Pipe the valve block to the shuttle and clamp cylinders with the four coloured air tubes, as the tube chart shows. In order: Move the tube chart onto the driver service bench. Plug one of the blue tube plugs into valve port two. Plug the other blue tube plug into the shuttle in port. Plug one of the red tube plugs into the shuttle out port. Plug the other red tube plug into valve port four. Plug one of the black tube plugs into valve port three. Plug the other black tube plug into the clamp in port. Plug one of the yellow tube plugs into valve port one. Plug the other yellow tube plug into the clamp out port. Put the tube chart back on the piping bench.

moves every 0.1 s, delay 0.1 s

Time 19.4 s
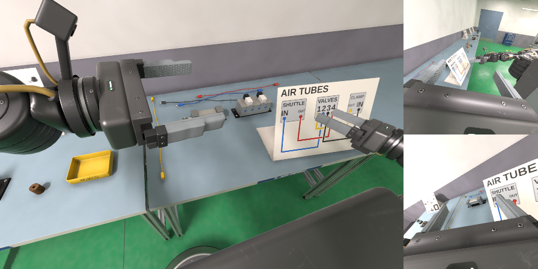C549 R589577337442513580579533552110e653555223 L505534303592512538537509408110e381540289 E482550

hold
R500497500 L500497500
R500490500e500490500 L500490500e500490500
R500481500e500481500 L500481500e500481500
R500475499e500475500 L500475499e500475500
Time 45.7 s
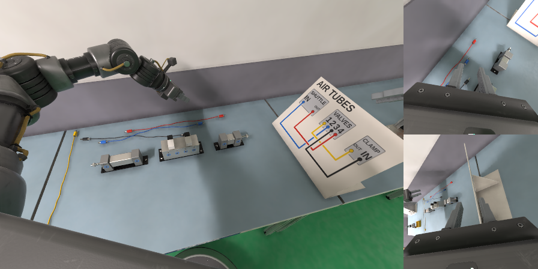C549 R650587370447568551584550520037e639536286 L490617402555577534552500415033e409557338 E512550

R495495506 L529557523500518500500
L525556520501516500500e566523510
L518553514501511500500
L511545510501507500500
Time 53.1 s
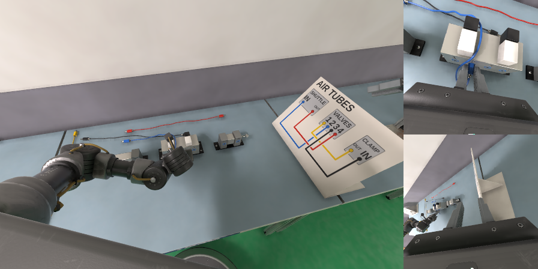C549 R648585373447568551584550520034e637535288 L478655355485578561597500524014e412609319 E512550

L499499501
L500499498
L500499495
hold
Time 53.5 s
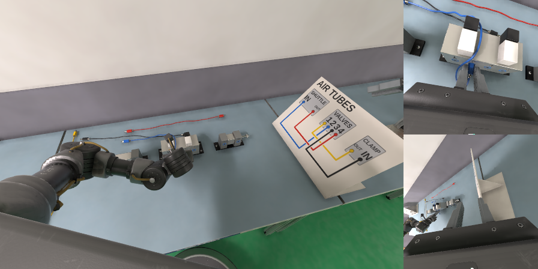C550 R648585373447568551584550520034e638535287 L478655354485577563597500524014e413607319 E512550

hold
hold
L500498496500500500512
L500498497
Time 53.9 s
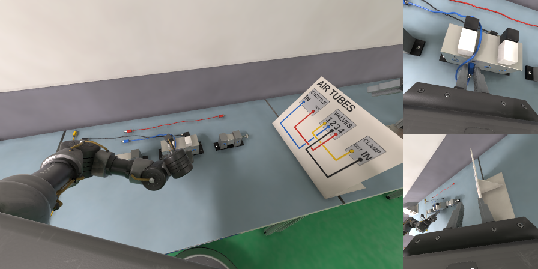C550 R648585373447568551584550520034e637535287 L478655354485576563597500524014e412607319 E512550

hold
L500499499
hold
hold
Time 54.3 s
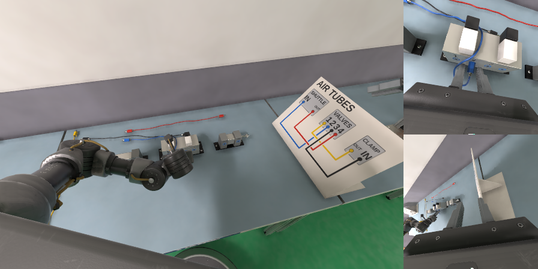C549 R648585373447568551584550520034e637535287 L478655354485576563597500524026e412607320 E512550

hold
hold
R494506495500502497500e516503482 L500492498e502494505
R488510491500504494500e532509463 L501485496e502490508
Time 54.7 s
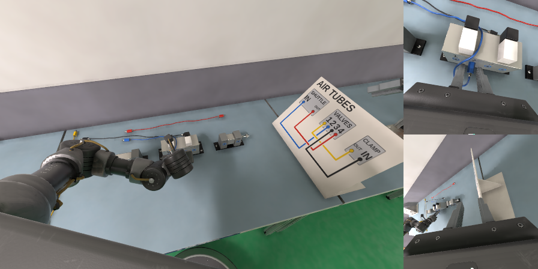C549 R647586372448569551585549520034e639536285 L478654354485576563597500524026e413606320 E512550

R486510487501505492500e538518453 L501480496e501488509
R484511483502506491500e534527453 L501477497501501500500e500488508
R479515480503507489500e529532454 L500475501502501500500e498485510
R475516479503508487500e523527458 L500474504504502500503
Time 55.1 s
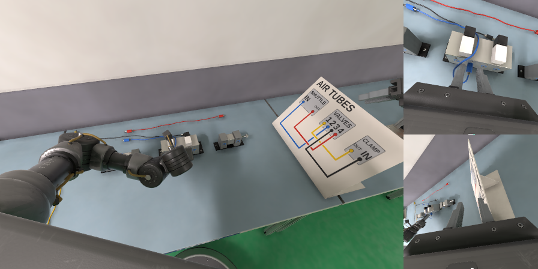C549 R640592366462574556592537513034e653545267 L478645353486575564597499523026e412601325 E512550

R471519476503510485500e517519464 L499476517509506499500
R466523471504512482500e512515471 L498477532516510499505
R466522472504511484500 L497479541519512498500
R473517478503508487500 L497483539518512498500
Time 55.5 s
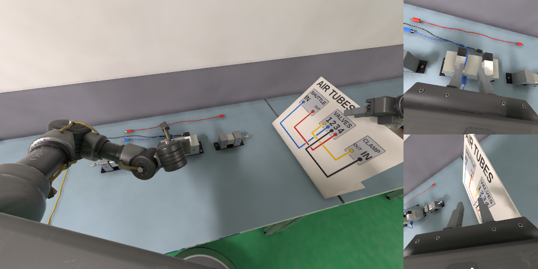C549 R629599356488576564599516500034e658552255 L478636363494562578599495511031e407589329 E512550

R480514484502506490500 L498486537517512498500
R484512486501505491500 L495486537514514499500
R485512487501504492500 L488481538507520502500e469447499
R488509489501504494500 L484481530499523504503e447470479
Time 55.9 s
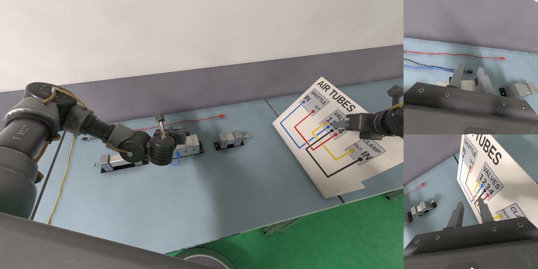C549 R621605350503575566600503492034e657553256 L476629379512546588599494489031e402565335 E512550

R491504493 L481487515493520505500e451478477
L483493502489514505500e475472488
L487495497487510506500e486474493
L489495496486510507500e489474494
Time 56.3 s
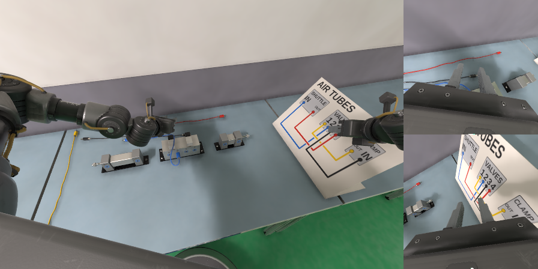C549 R620606348507575566599500490034e658554258 L470626382527558577595498468034e390556329 E512550

L488495495484510508500e493474496
L486495495486509507500
L488496496489507505500
L493498497493504503500
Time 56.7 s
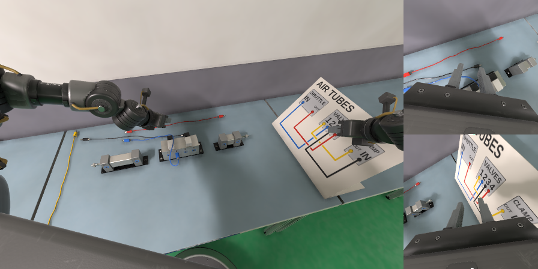C549 R620606348506575566600500490034e658554258 L465624381530573562590500457034e386548327 E512550

hold
hold
R500500500
hold
